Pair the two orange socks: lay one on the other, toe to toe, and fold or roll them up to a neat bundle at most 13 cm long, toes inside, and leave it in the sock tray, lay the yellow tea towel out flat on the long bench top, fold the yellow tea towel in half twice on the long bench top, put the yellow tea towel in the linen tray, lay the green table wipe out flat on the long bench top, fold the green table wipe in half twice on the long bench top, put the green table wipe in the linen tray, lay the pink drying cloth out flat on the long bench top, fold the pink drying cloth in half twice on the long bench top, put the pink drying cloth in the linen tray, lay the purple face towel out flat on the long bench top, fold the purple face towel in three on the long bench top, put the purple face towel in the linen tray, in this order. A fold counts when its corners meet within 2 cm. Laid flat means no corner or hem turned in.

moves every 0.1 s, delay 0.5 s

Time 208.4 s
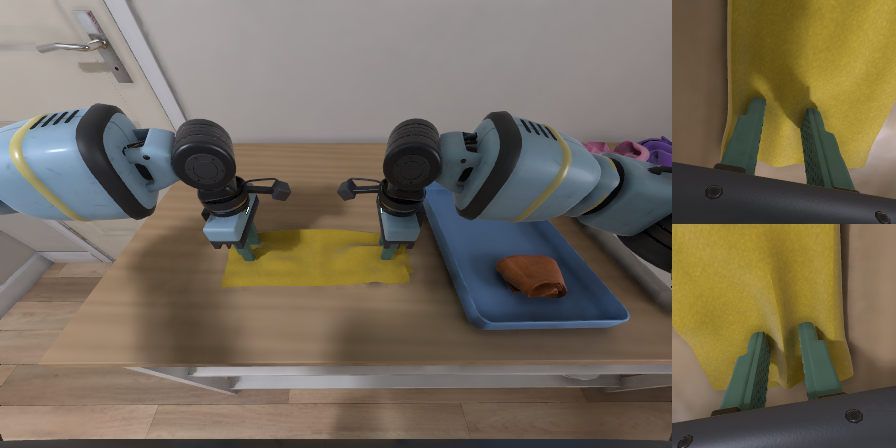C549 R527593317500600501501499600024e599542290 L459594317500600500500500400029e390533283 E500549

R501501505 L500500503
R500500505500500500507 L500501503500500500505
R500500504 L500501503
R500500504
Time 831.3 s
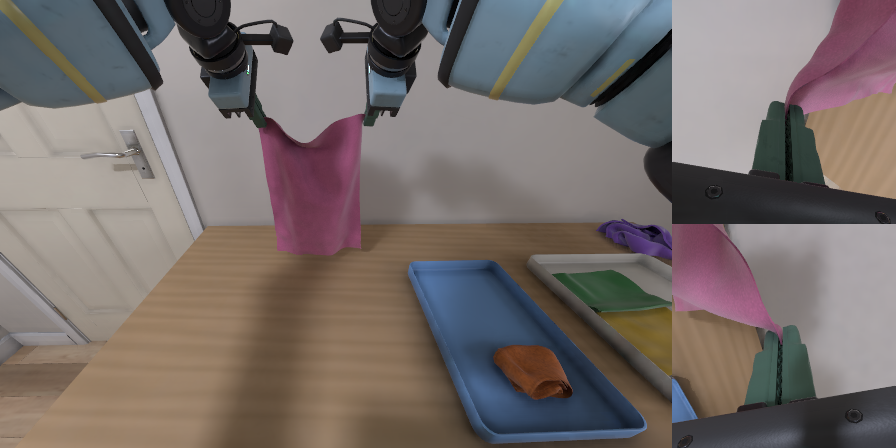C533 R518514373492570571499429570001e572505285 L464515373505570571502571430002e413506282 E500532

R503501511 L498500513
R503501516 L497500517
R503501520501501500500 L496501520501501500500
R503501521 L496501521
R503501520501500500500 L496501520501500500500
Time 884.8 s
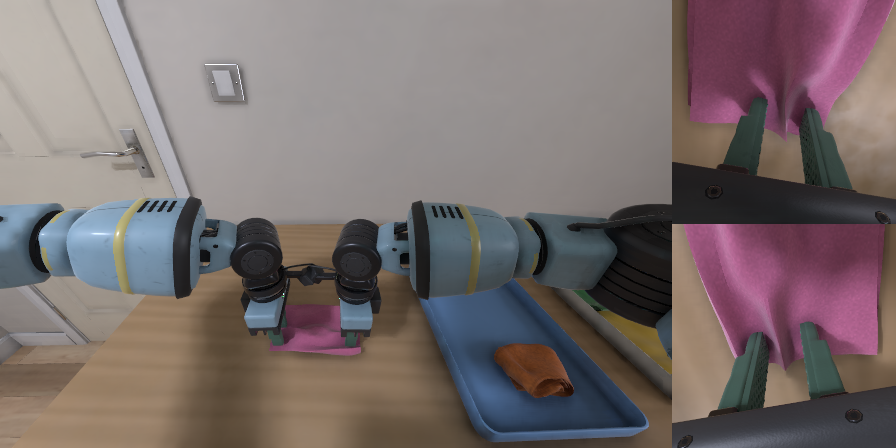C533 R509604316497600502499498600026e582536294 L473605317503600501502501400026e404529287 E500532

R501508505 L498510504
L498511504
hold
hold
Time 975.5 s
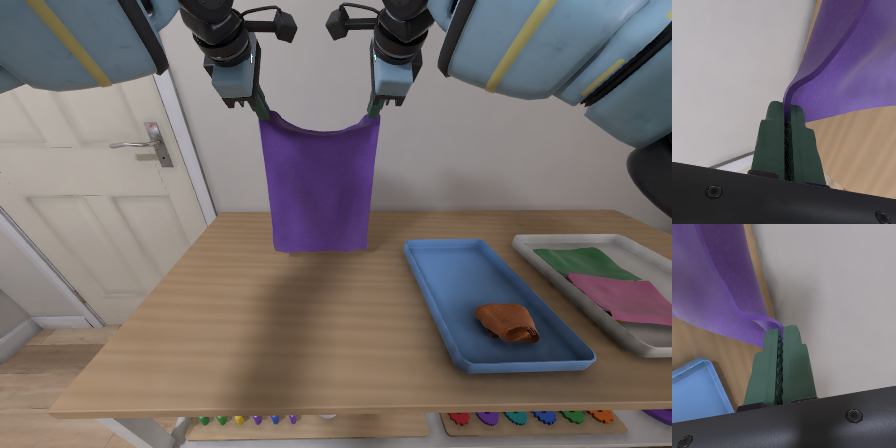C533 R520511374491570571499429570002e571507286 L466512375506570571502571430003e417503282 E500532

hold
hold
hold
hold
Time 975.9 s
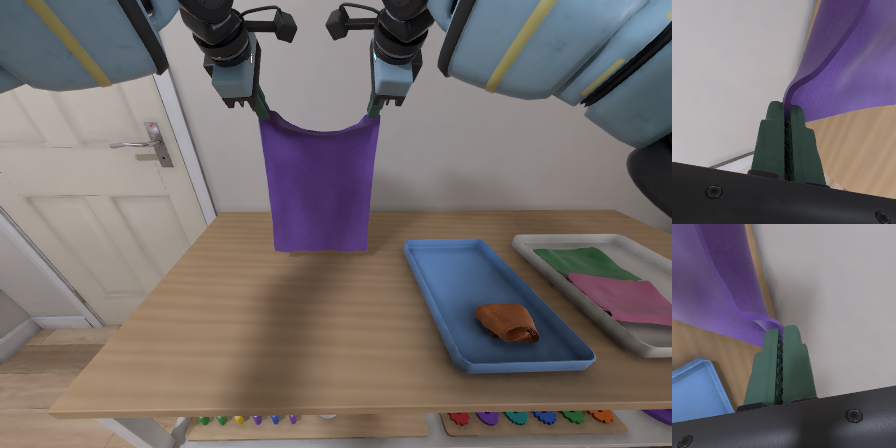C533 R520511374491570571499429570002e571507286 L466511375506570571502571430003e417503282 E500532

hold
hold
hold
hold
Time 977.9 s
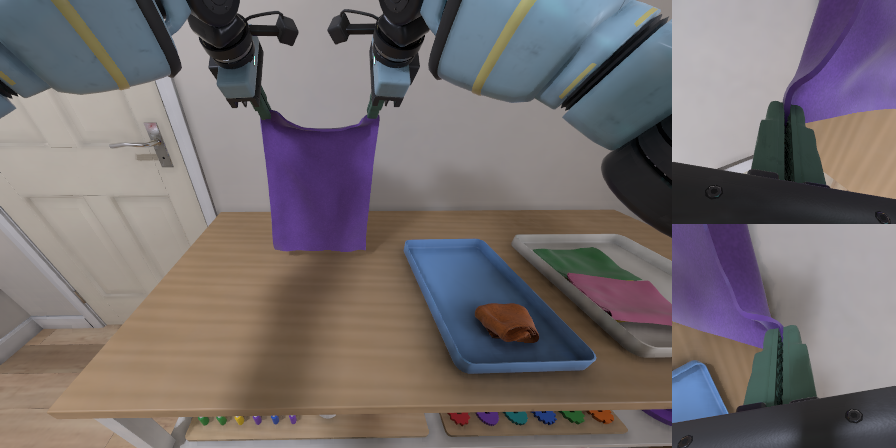C533 R521512381491570571499429570002e564508287 L466512381505570571502571430003e423505284 E500532

R500500501 L500501501
R501506497499500500500 L500507496499500500500
R502513492498500500500 L499514491498500500500
R502518485497500500500 L499518485497500500500e474501496
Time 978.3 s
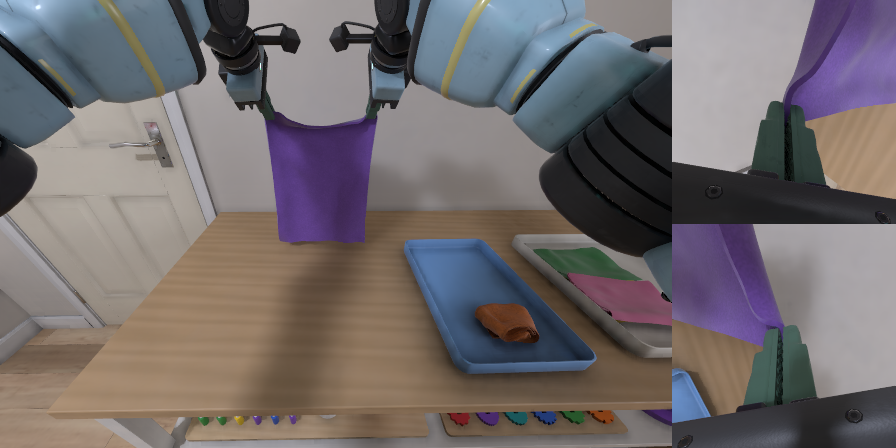C533 R521512388492569572499428569002e552508286 L465513389506569572502572430003e431507286 E500532

R501520479496500500500e539505503 L499519479497500500500
R501517475 L499517474497500500500
R500514472497499500500 L500514472497501500500
R501515472497499500500 L501514473497501500500
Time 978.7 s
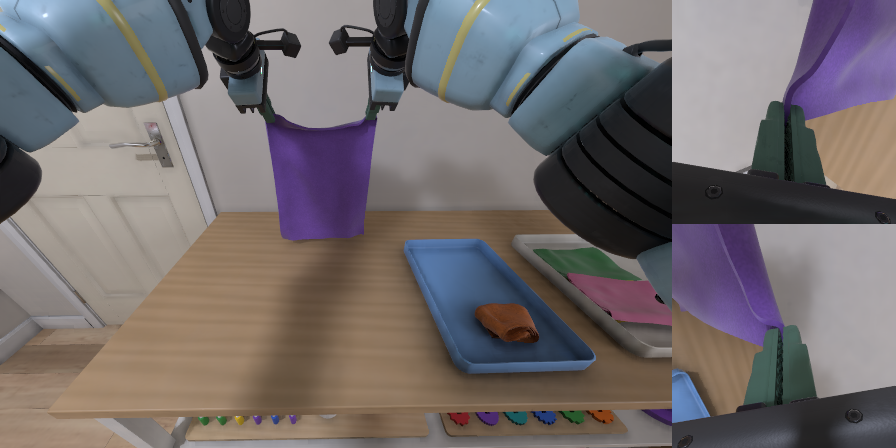C533 R521515387492570571499428570002e558510287 L465516387506570571502571430003e427508286 E500532

R501516473497500500500 L500514474497500500500
R501519476497500500500 L500517475
R500521478 L499520477498500500500
R500523479498500500500e518506497 L499522479
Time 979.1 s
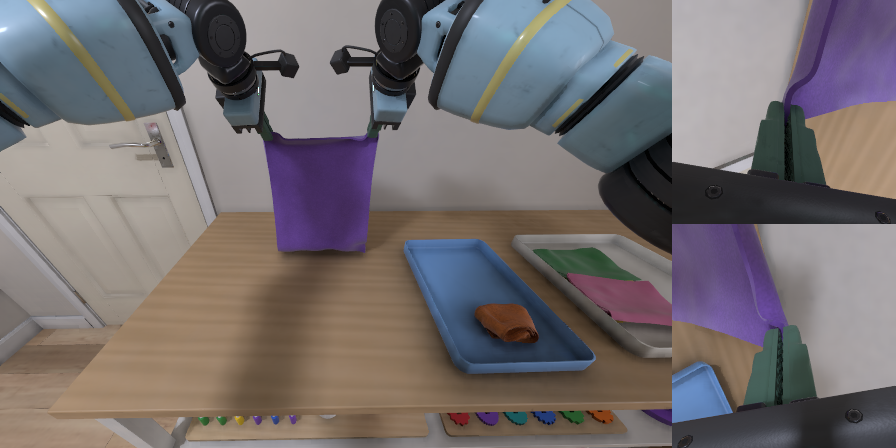C533 R522522377492572569499431572002e574512288 L465524377506572569502569427003e414508283 E500532

R501523479498500500500 L500523480498500501500e486504494
R501523479498500500500 L500524479497500501500
R500524480498500500500 L500523479
R500525481498500500500 L500526480498501500500
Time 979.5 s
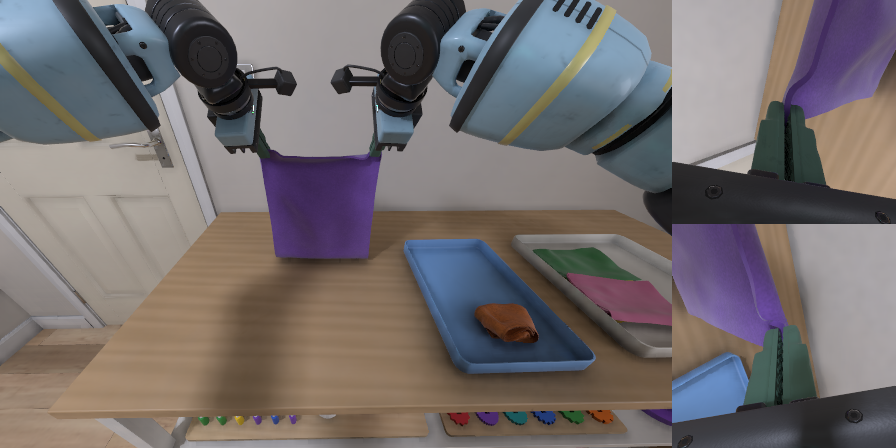C533 R522530366492574567499433574002e584516288 L465531366506574567502567426003e405510281 E500532

R501525480498500500500 L500526481498501500500
R502525480498500500500 L500525480498500500500
R501524481 L500523480e490505496
R500523481498500499500 L500523480498500500500
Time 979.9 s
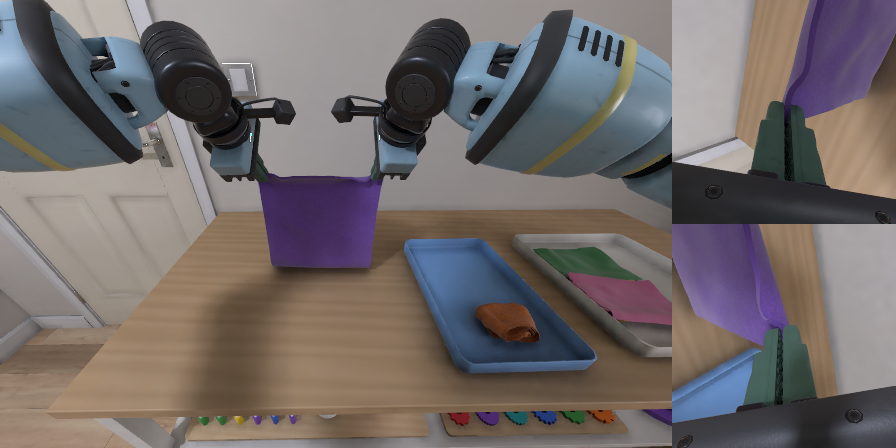C533 R522540357492575565499435576002e591518286 L465541357505576565502565424003e399512278 E500532

R500523480 L500523480
R500523480498500500500 L501525480
R500524480e507507498 L502525480498500500500
R500524481498500500500 L501524481e495506498
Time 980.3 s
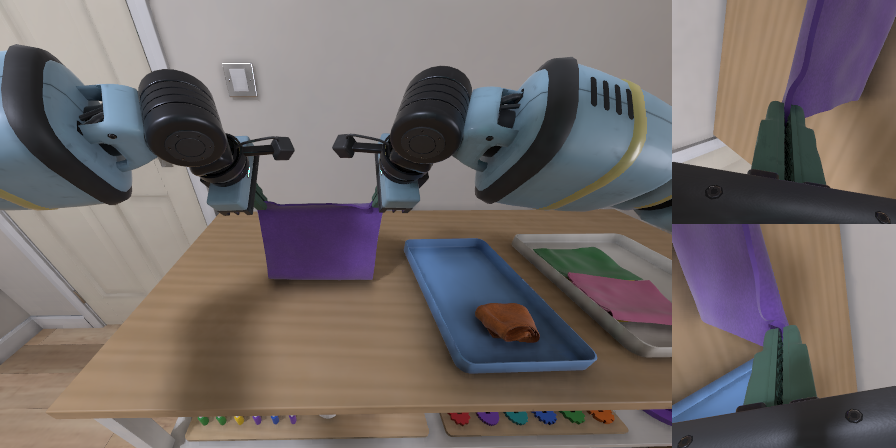C533 R522551348492577564499436577002e596523286 L465552348506577564502564423003e394516277 E500532

R500523481 L500524481498500500500
R501522481 L500522480
R502526480498499500500 L499526479498500500500
R501524481 L499523480498500500500
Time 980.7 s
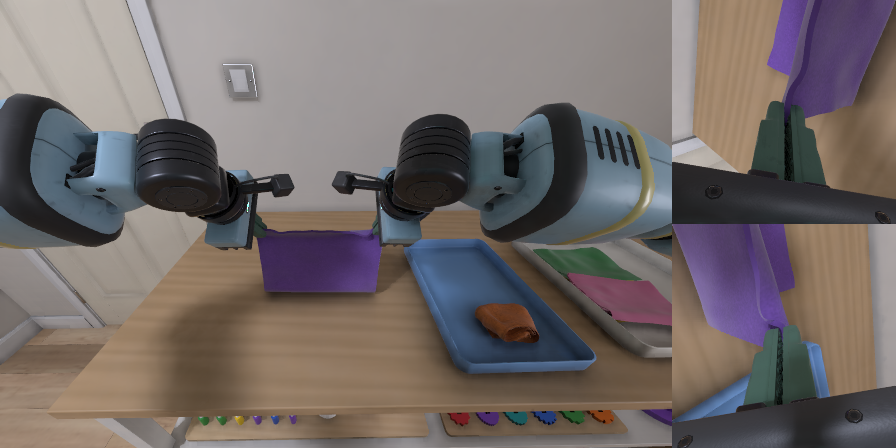C533 R522560339492578562499437578002e599525285 L465561339506578562502562422003e390519276 E500532

R501523480498500500500 L499524480
R501524480 L499524481498500501500e497507500
R501524480498500499500 L500523481
R501524480498500499500 L500522481498500500500
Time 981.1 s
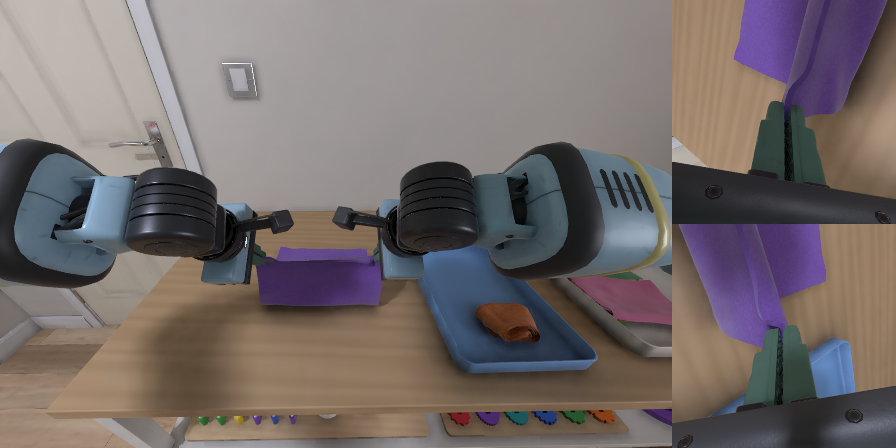C533 R523570331492579561499439579002e602529284 L465572331506579561502561421003e388522275 E500532

R500522480498500500500 L500522480498500500500
R500523480498500500500 L499523479497500500500
R500524480498500500500e498509501 L499523478
R501524479497500499500 L500523478497500500500
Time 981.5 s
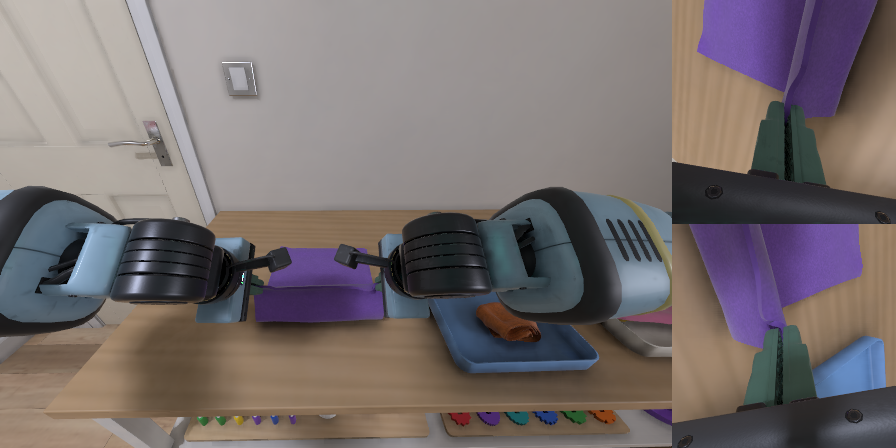C533 R523580322492580559499441580002e603534284 L465581322506580559502559420003e387525275 E500532

R501523479496500499500 L500523478496500500500
R501519483496500500500 L500519483
R501512489 L500512490498500500500
R501506494 L500506495498500501500
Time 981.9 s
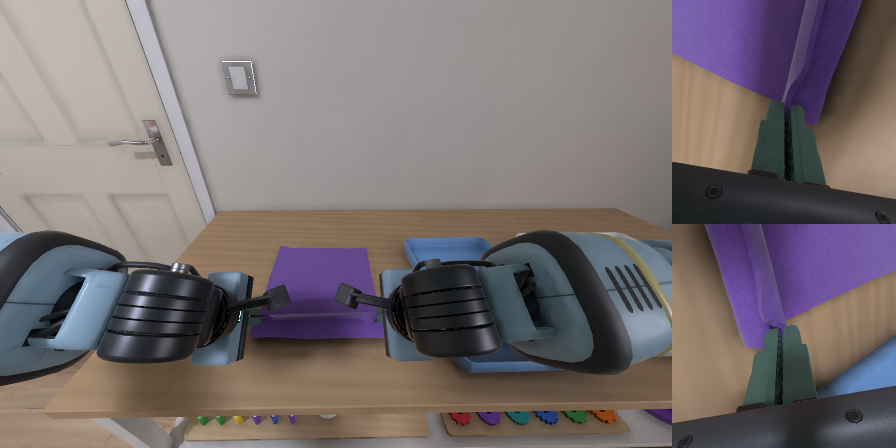C533 R523590314491582557499443582002e603539285 L465591313506582557502557418003e386530275 E500532

L500502498
hold
R500500500
R500500500499501500500
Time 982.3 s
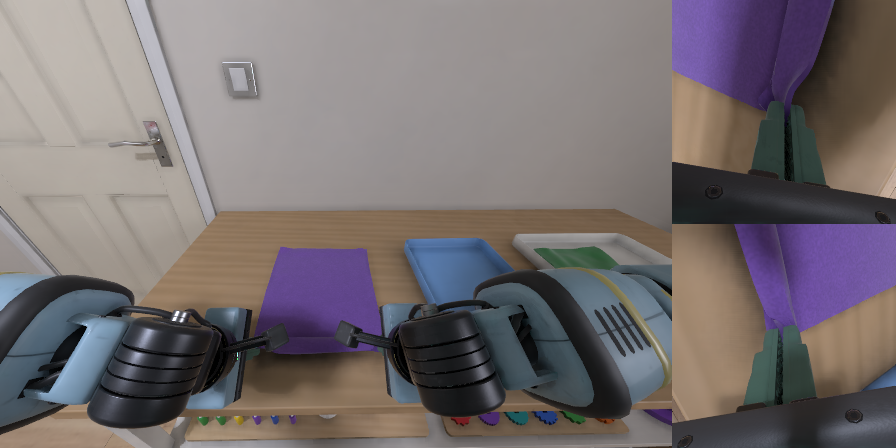C533 R523599306491584553498446584002e603544285 L465600306506584554502554416003e386535276 E500532

R500498498497500500500 L500498498498500500500
R500496495496500499500 L500496496496500500500
R500495492494500499500 L500495493493500500500
R500495489491500500500 L500495490491500500500
R501497487490500500500 L500497487490500500500
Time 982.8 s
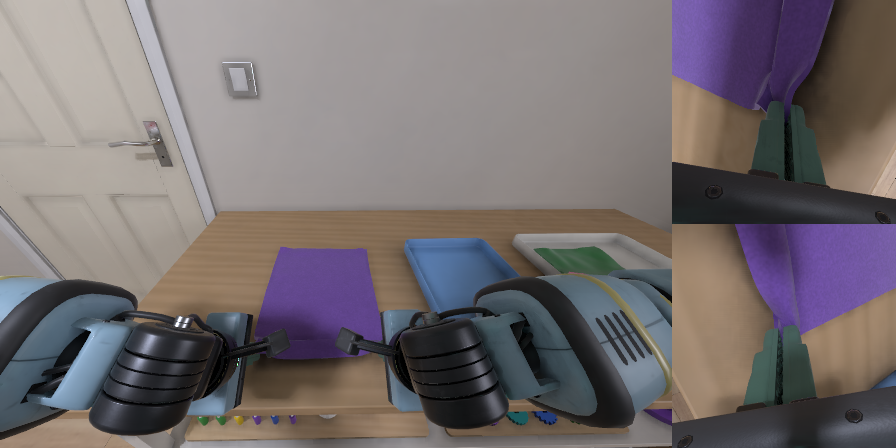C533 R523599306492584553499446584002e603544285 L465600306506584553502553415003e386535277 E500532

R501500486490500500500 L501499485490500500500
R500503487491500500500 L501502486491500500500e501495500
R500506488492500500500 L500505489492500500500
R500507492495500499500 L500507492495500500500
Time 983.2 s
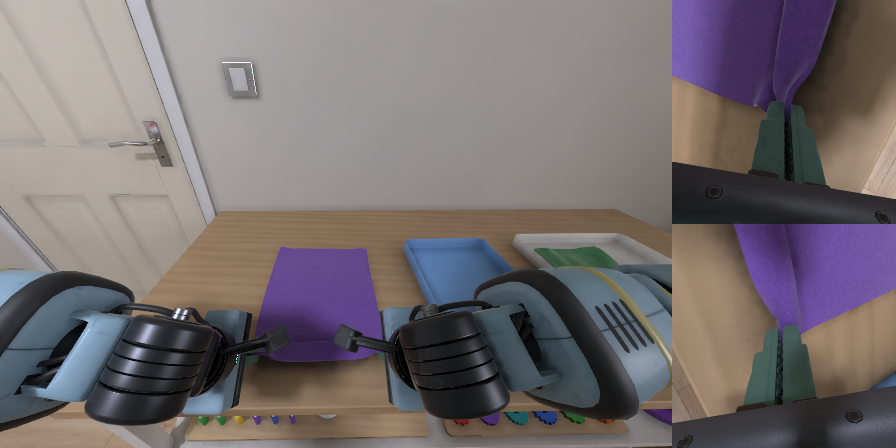C533 R523597303492588547498453588002e603542285 L465598303506588547502547412003e386533276 E500532

R500506495497500499500 L499507495497500500500
hold
hold
L500501500
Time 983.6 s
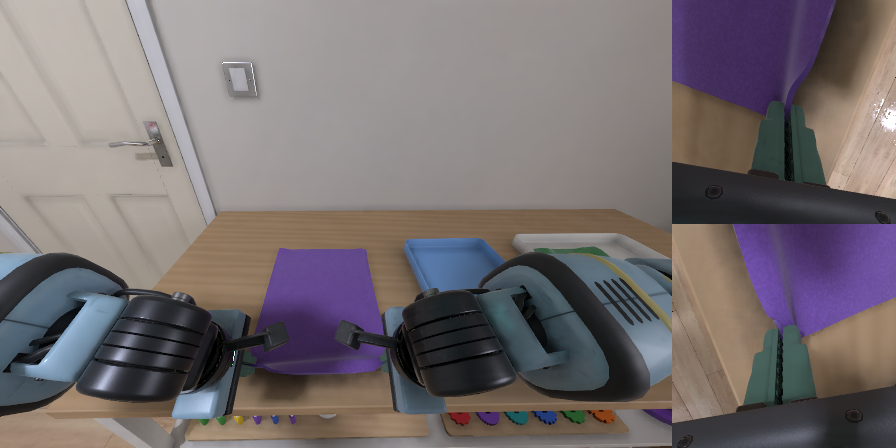C533 R523598298492593535498465594002e604543285 L465599298506594535502535406003e386533276 E500532

hold
R500501500500500500515 L500501499500500500514
R500501499500500500510 L500501499500500500509
R501501499500500500526 L499501499499500500525
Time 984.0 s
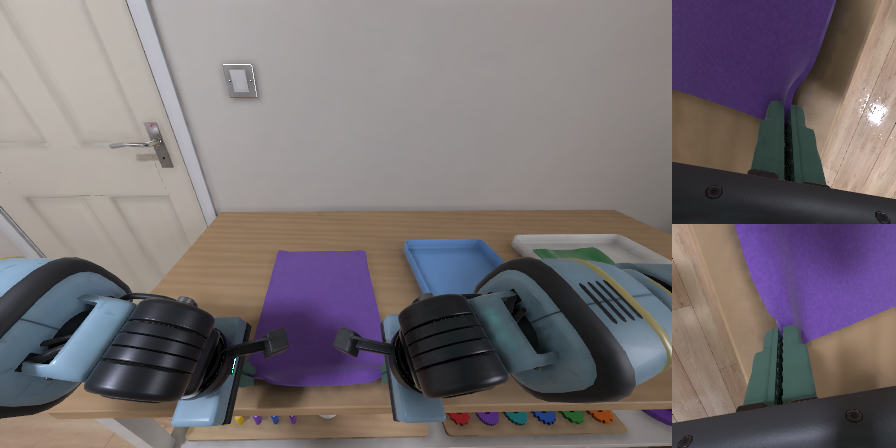C533 R523600296492595531498469595002e603544285 L465601296506595531502531405003e386534276 E500532

R502500499 L498500499
R504499498 L497499498
R508498498499500500500 L492498498
R513497498498500500500 L486497498499500500500
R517495499497500500500 L482494498498500500500
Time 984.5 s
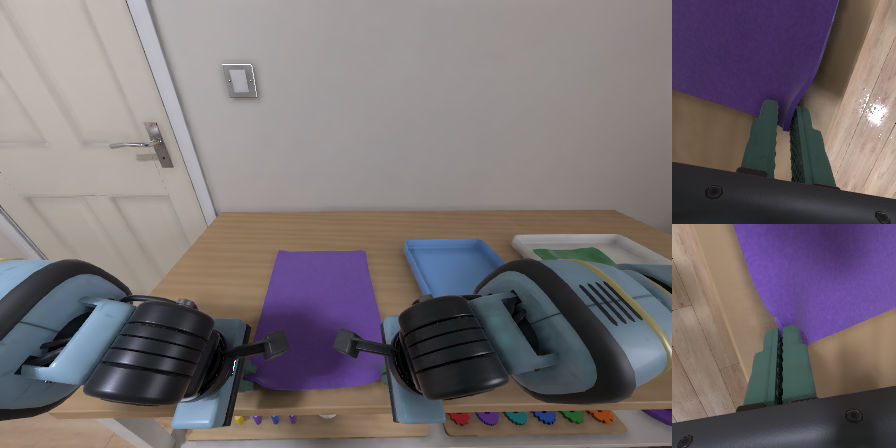C533 R523600296492595531498468595002e603544285 L465601296506595531502531405023e386534276 E500532

R519492501497500500503 L481491500497500500504
R517486505497501500500 L484487505497500501500
R513482510497501499505 L488484510496499501508
R510480519495500499500 L490482519494499501500
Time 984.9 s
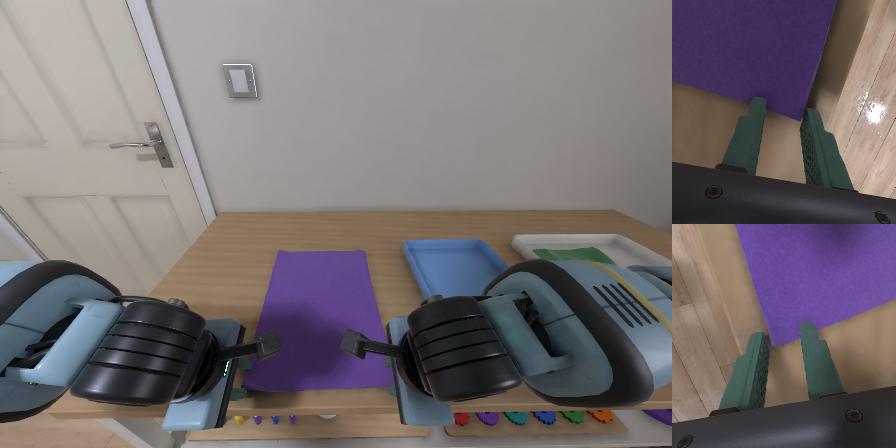C533 R527600295492595530498470595028e607544283 L462601295506595530502530405028e382534273 E500532

R507482528493500498500e499487500 L492481527493500501500e504488501
R504486535494500499500 L495485533494500501500
R501491539495500499500 L498490537495500501500
R499494540495500499500 L500495540495500501500
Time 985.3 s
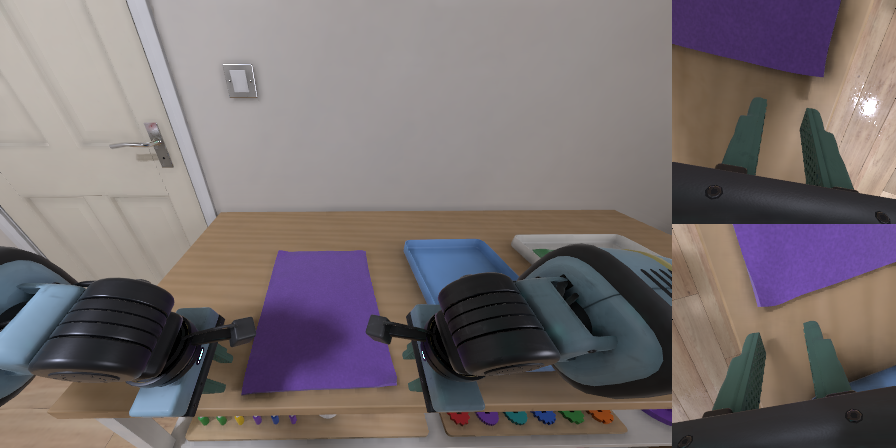C533 R534594297493596526499474597036e614541279 L455595297506596526502526403028e376532267 E500532

R498496539496500499500 L500496542496500501500
R497497539497500500500 L499496541497500500500e519498516
R497497540497501500500 L500497539497500500500
R497497541497501499500e476497513 L501497540497500500500
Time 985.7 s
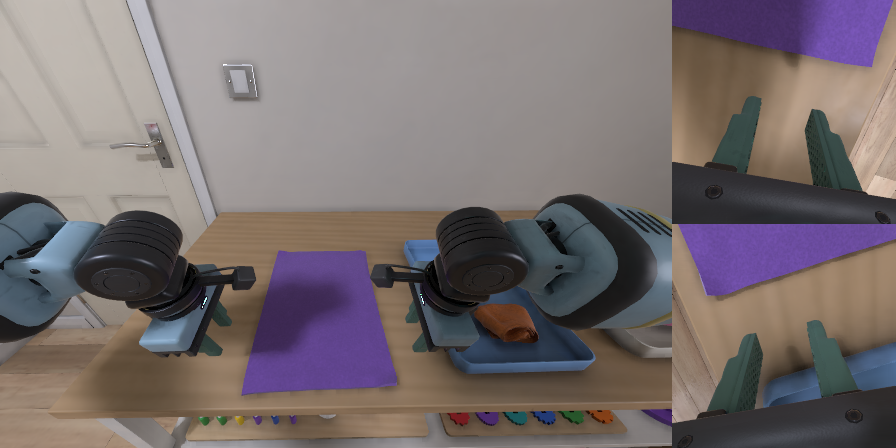C533 R536588312494598517498483599036e611538280 L452589310504599517502517401036e380529270 E500532

R497497541497500499504 L503498541497499501504e527501519
R498498540497500500500 L503499541497499501500
R497497540498500500500 L505497540498500500500
R498503531498500499500 L503503530498500500500
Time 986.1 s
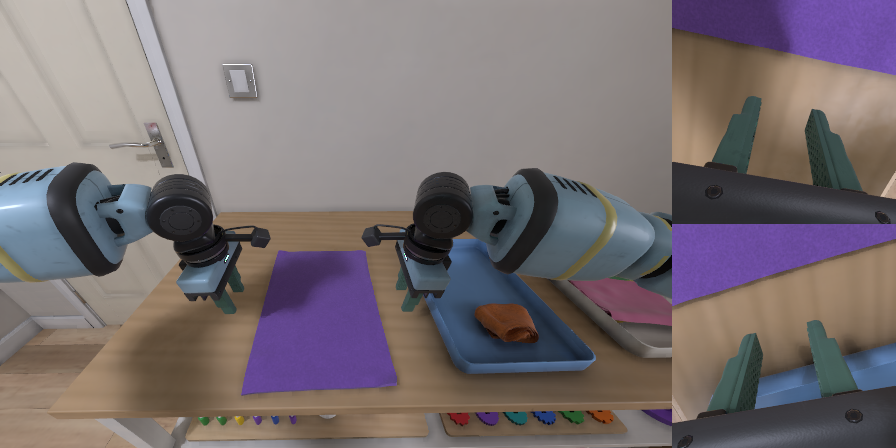C533 R535586329495599510498490599036e603538285 L452587328504599510502510401036e388529277 E500532

R497500521499500500500 L502500522499500500500
R498500510 L501499510
L501499503
hold
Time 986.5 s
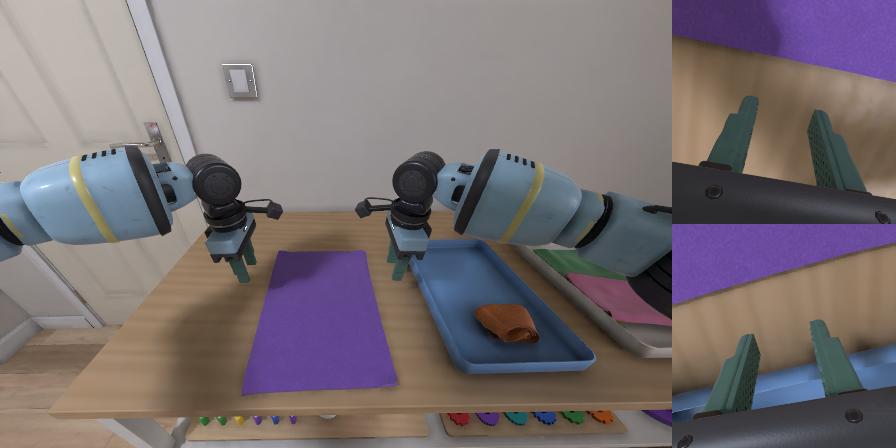C533 R533585348496600504498496600040e590536291 L454587347503600504502504400040e401530285 E500532

hold
R486506499499500499500 L511506499500500501500
R473513499499500498500 L521513499499499502500e517502507
R471520498498499498500 L523520500498499502500
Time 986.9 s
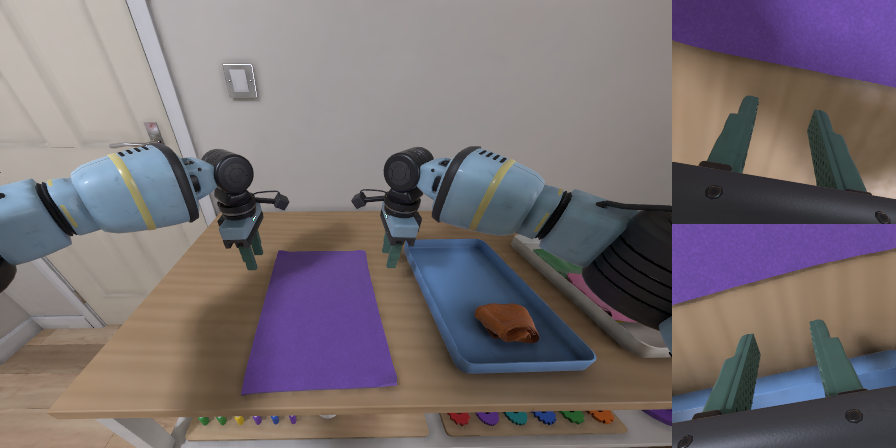C533 R533585352496600504498496600040e584537292 L454586351503600503502503400040e406531288 E500532

R478524499498499498500 L518523500498499502500
R487529500499500498500 L511528499498500502500
R495530500 L504530499
R499523500500500500500 L501524500
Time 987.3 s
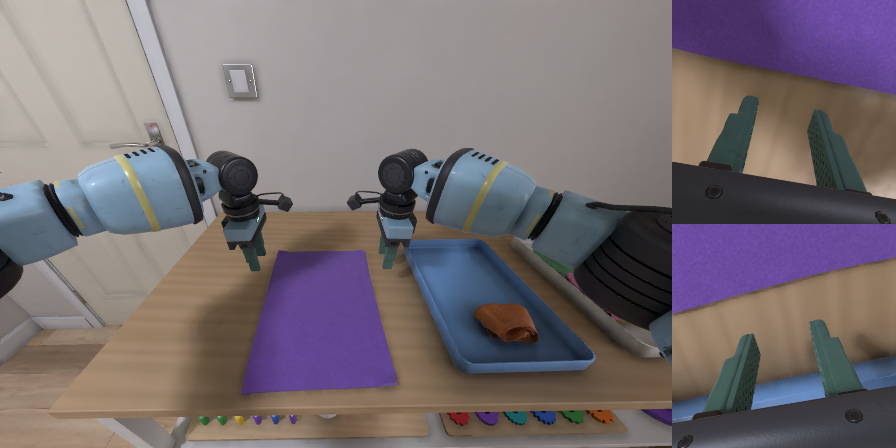C533 R527588352497600503498497600040e579538294 L459589351502600503502503400040e410532289 E500532

R500514501 L501514500
R500507500 L500507500
R500505500 L500505499e500499500
L500506499
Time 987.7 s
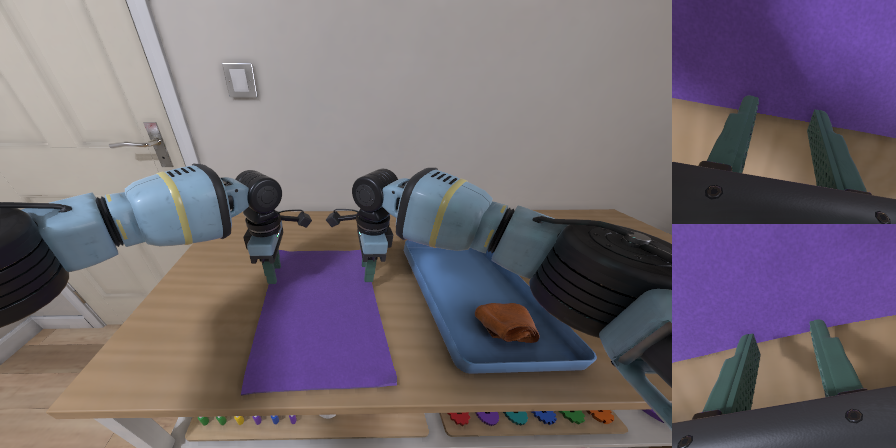C533 R521599351500600501498499600040e572544295 L464600351499600500503500400040e415537292 E500532

hold
R500504500499500500494 L500505499499500500495
hold
L500505500500500500497
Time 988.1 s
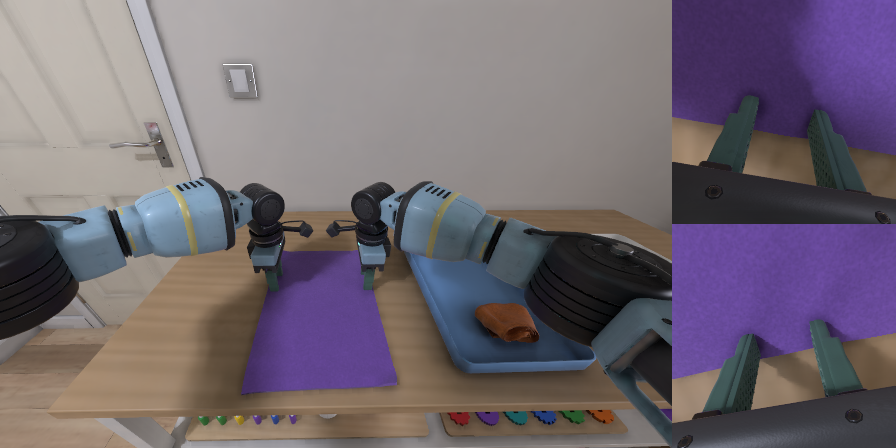C533 R521603352499600501497499600040e572546295 L464604351500600501503501400040e415539292 E500532

hold
R500504500500500499494 L500505500499500500496
hold
hold
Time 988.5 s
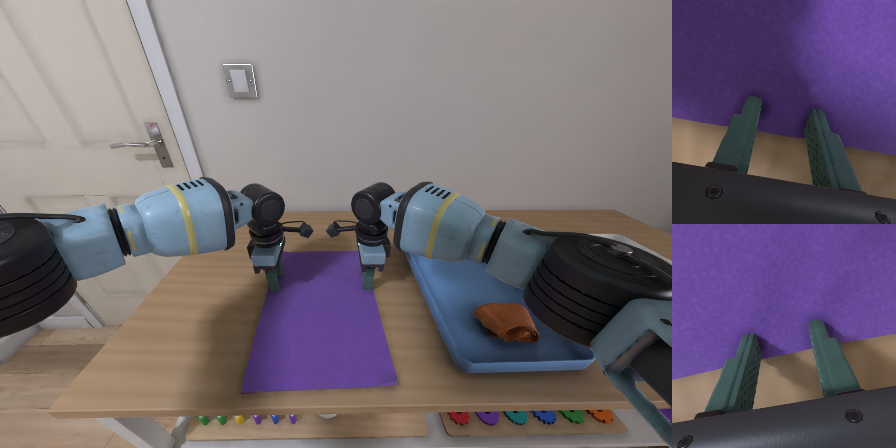C533 R521603352499600501497499600034e572546295 L464604351499600501503501400033e415538292 E500532

R500504500500500500494 L499505500500500500494
hold
hold
R500504501499500500493 L499505500499500500493
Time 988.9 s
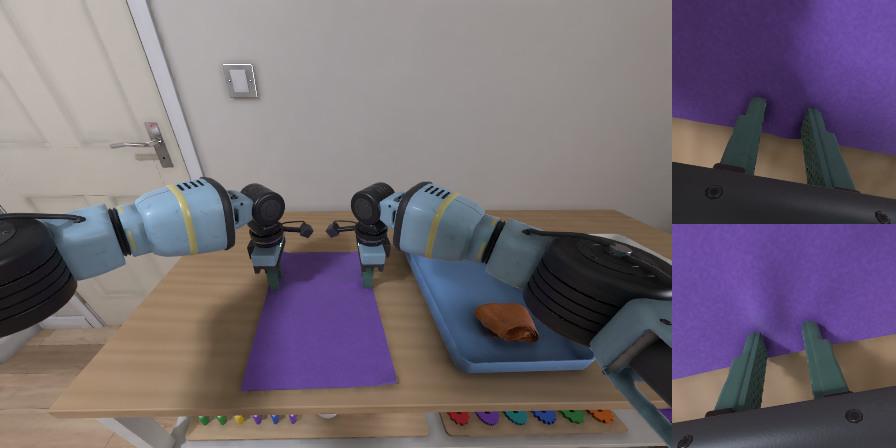C533 R521603352500600501497499600029e572546295 L464604351499600500503501400029e416538292 E500532

hold
hold
hold
R500504500500500500494 L499505500500500500493
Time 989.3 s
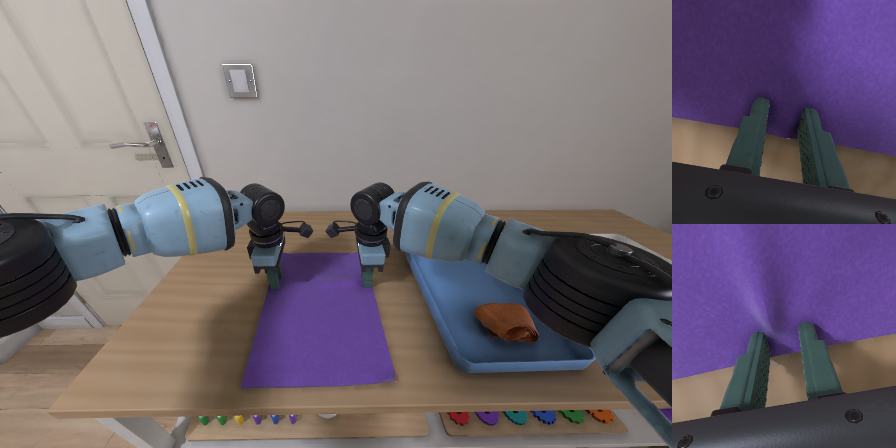C533 R521603352500600501497499600024e572546295 L464604351499600501503501400024e415538292 E500532

hold
hold
hold
R500504500499500500496 L499506500499500500494
hold
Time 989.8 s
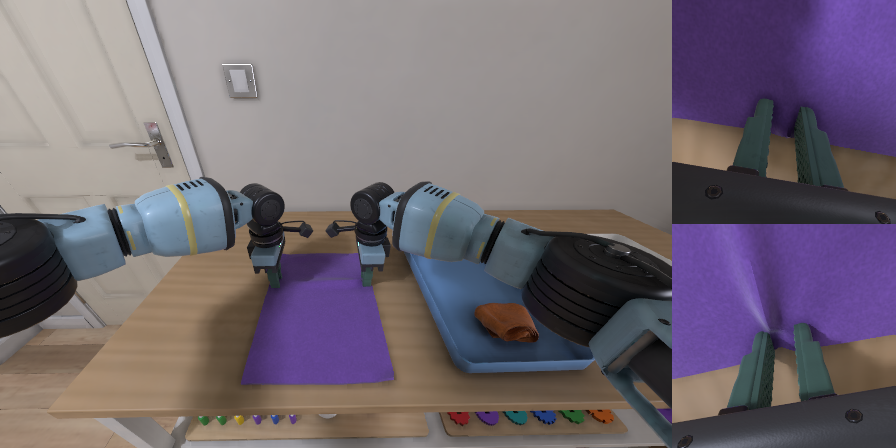C533 R521603352500600501497499600012e572546295 L464604351500600501503501400014e415538292 E500532

hold
R500504500500500500500
R500504500500500500495 L499505500500500501495
hold
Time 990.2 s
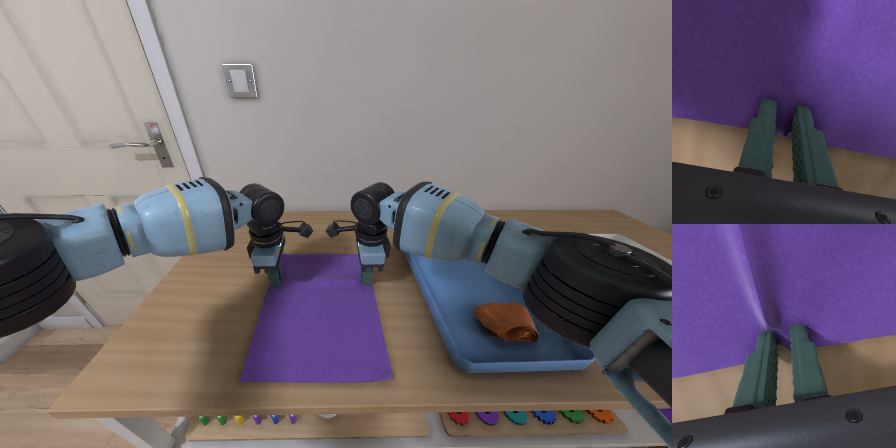C533 R521603352500600501497499600007e572546295 L464604351500600501503501400010e415539292 E500532

hold
hold
hold
hold
hold
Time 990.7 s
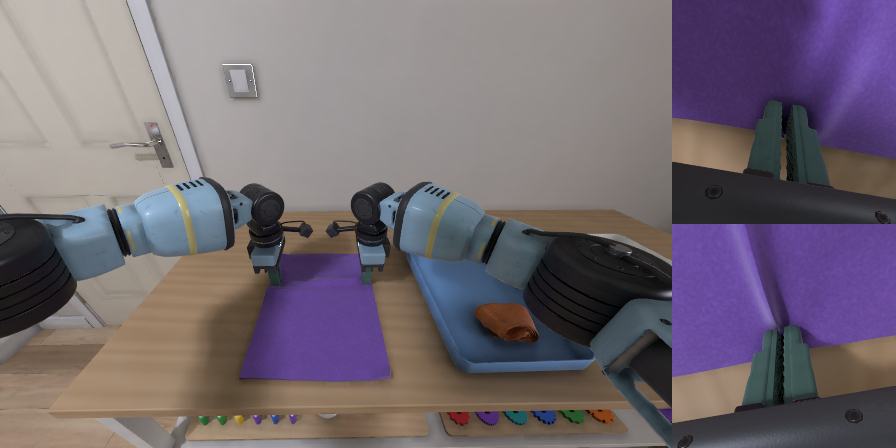C533 R521603352499600501497499600003e572546295 L464604351500600501503501400006e415538292 E500532

hold
R500498500 L499500499
R500493499 L498494498
R501487495501500500500e508489499 L498488495501499500500
R502483491503500500500 L499484491502499500500
R501482488504500500500 L500483488503500500500
R500486486504500500500 L500484487504501500490
R501486486504500500500 L500485487504501500500
R501486485504500500500 L500486486504500500500
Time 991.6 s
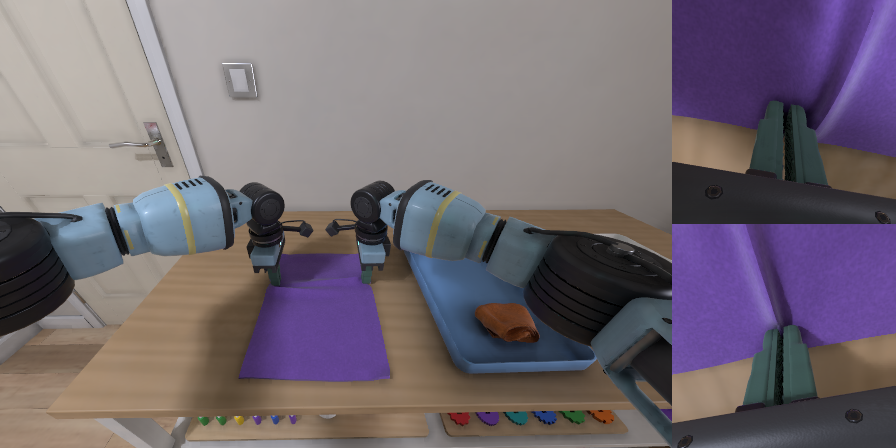C533 R521601351499600500498499600003e573544294 L464602350499600501503501400004e414537291 E500532

R501486485504500500500 L500487485504500500500
R501486485504500500500 L500486485504500500500
R501486485504500500500 L500487485504500501500e490486492
R501487484504500500500 L500487485504500501500
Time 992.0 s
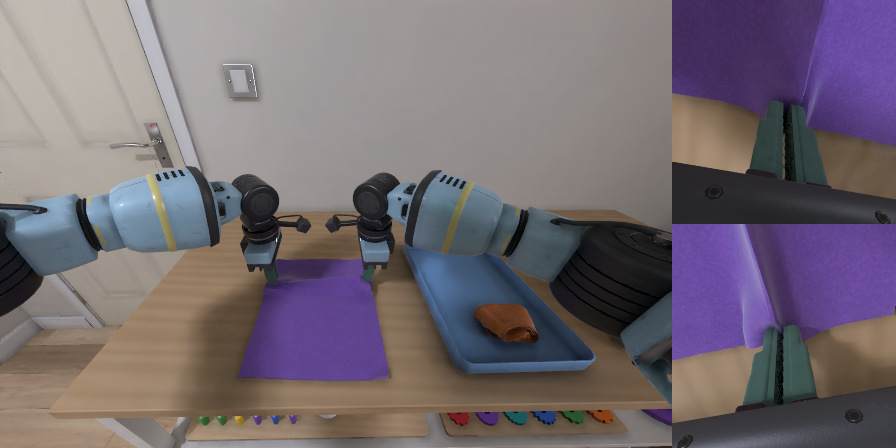C533 R521594345499600507498493600003e581540293 L464594344500600507503507400003e408532289 E500532

R501487485504501500500e510489496 L500487484505500500500
R500486485505501500500 L500486485505500500500
R500486485505500500500 L500487485505501500500
R500488485504500500500 L500488486504501500500
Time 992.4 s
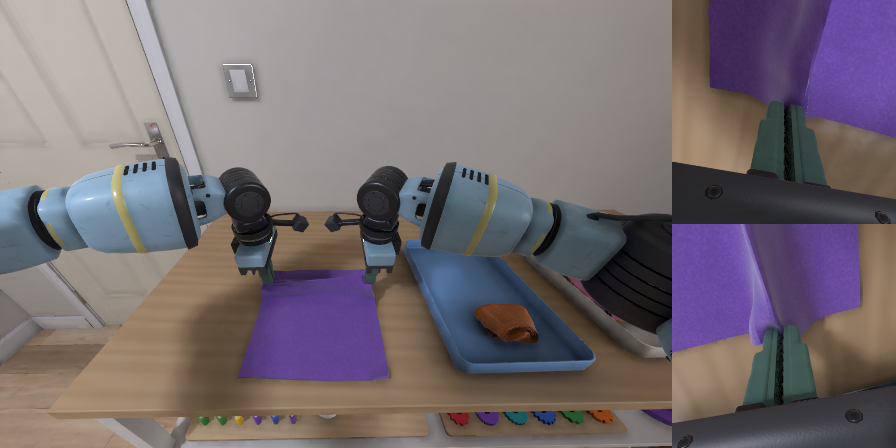C533 R521588339499599513498487599003e587537292 L464589338500599513503513401003e402528285 E500532

R500490489503500500500 L500490489503500500500
R500494493502500500500 L499493493502500501500
R500497496 L499497496
L500499499501500500500
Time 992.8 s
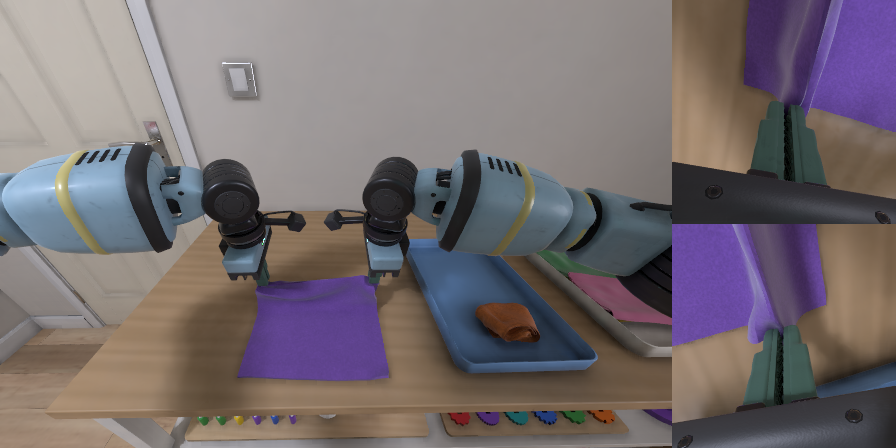C533 R521581331499598521499479598003e591532290 L464582331500598521502521402003e398523282 E500532

hold
hold
hold
hold
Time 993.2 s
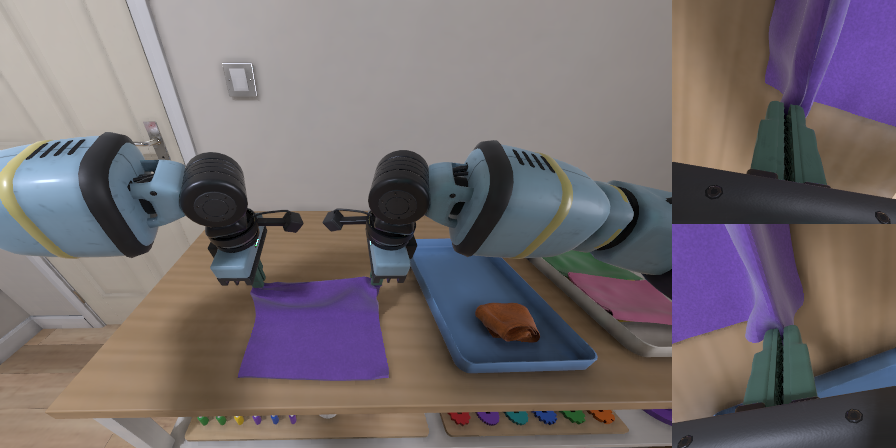C533 R521578328499597524499476597003e593531289 L464579327499597524502524403003e396521280 E500532

R500501496502500499500 L500501495501500500500
R500501491503500499500 L500501490502500500500
R501501486503500500500 L499501485503500500500
R501501483504500500500 L499501482504500501500
R501502482504500500500 L499503482504500501500e493495493
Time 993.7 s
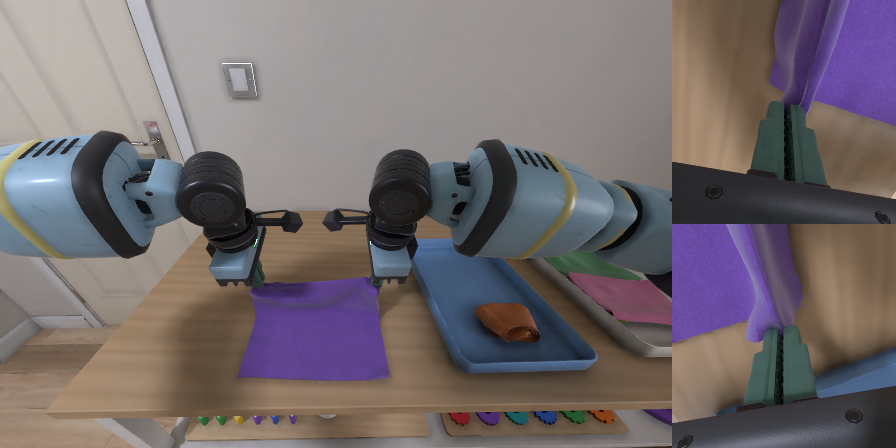C533 R521578327499597524499476597003e593531289 L464579327499597525502525403003e395521280 E500532

R501503482504500500500e506495497 L498504483504500500500
R500505482504500500500 L499506483504500500500
R500507483503500500500 L500508484504500500500
R500512484503500500500 L500512485503500501500
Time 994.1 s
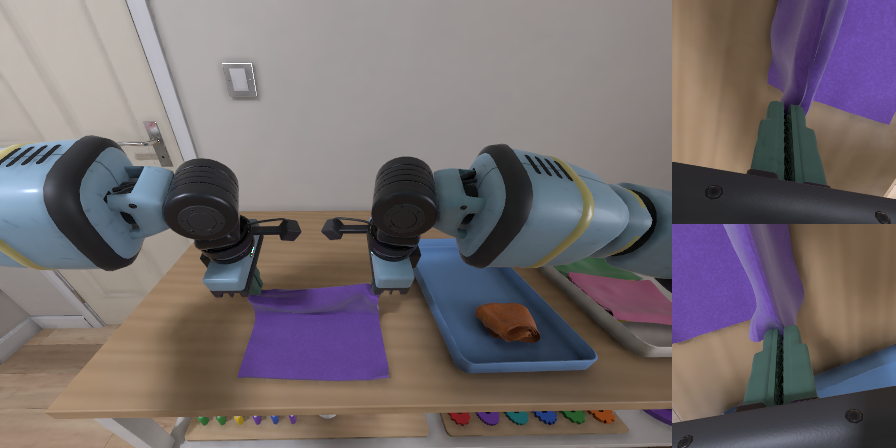C533 R521578321499595530499470595003e595530288 L464579320499596529502529404003e393521278 E500532

R500512486503500500500 L500512487503500500500
R500512486502500500500 L500512487502500500500
R501513486501500500500 L500513487
R501515488501500500500 L500514488501500500500
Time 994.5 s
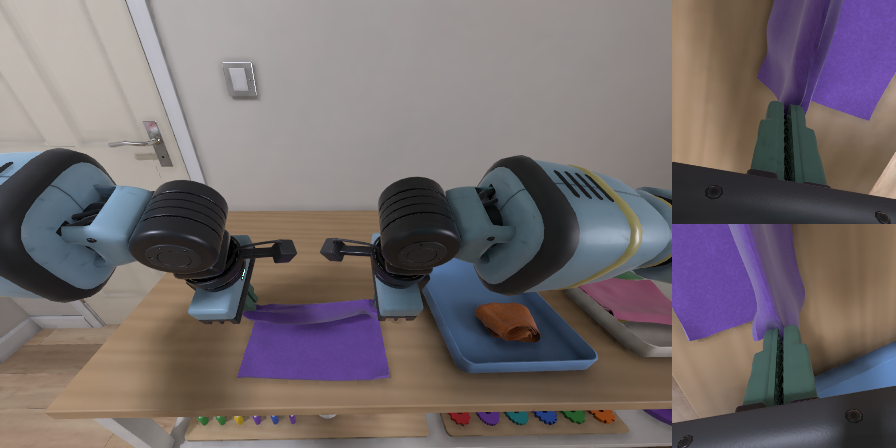C533 R521580314499594534499466594003e597530287 L464582314499594534502534406003e390520276 E500532

R501515490 L500514489
R501512492 L499511492
R501507495 L499508495
R501503497 L500504497
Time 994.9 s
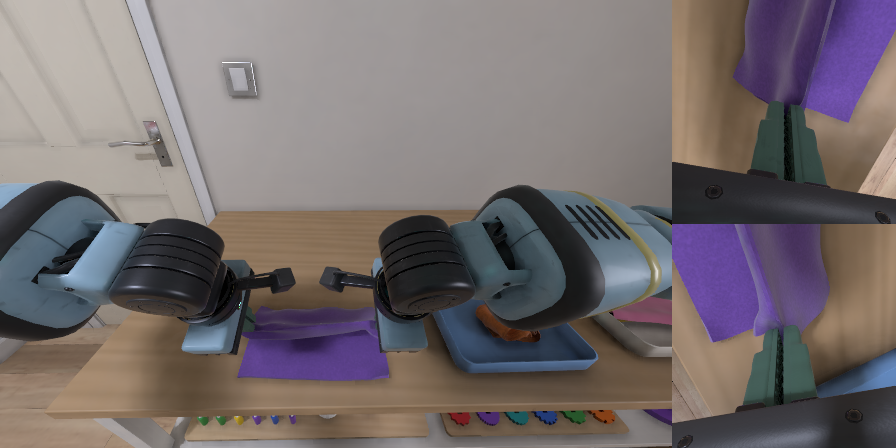C533 R521587307499593538499462593003e598532287 L464588308499593537502537407003e389522276 E500532

hold
L500500500500500501500
hold
R500500501 L499499501
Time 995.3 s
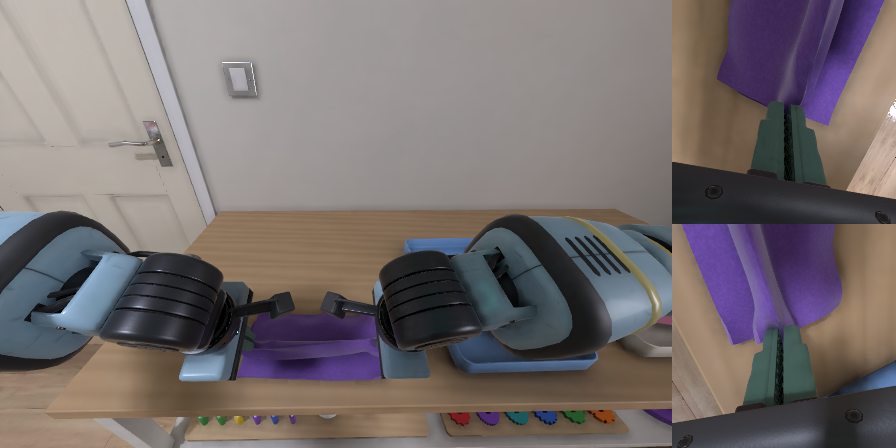C533 R522591304499593538499462593003e598535287 L464592304500593538502538407003e389525276 E500532

R500496503 L499495503
R501491506499500500500 L499491506499500500500
R502486509498500500500 L498487509498500500500
R502484512497500500500 L498485512498500500500
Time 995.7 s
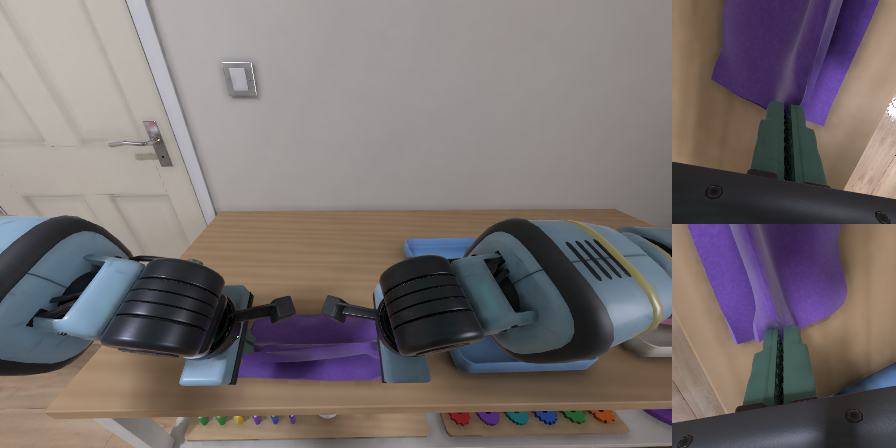C533 R522591304499593538499462593003e598535287 L464592304499593537502537407003e389525277 E500532

R502484515497500499500 L499485514498500500500
R502486517497500499500 L499487516497500501500
R501487518497500500500e498492499 L499488518496500501500e505493502
R501488519497500500500 L499489518496500500500
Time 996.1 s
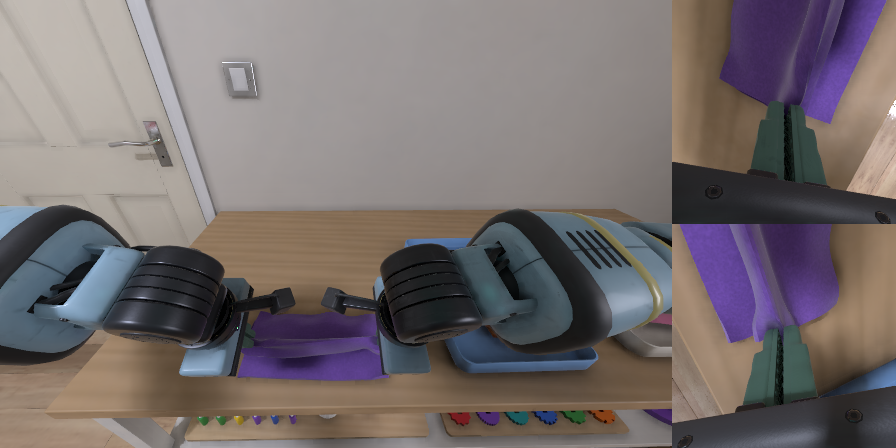C533 R522588306499593536499464593003e599534287 L464589307500593536502536407003e389523276 E500532

R501490519496500499500 L498490519496500500500
R501492520496500499500 L498493519496500501500
R501495521496500500500 L498495521496500501500
R502498520496500500500 L498499521496500501500
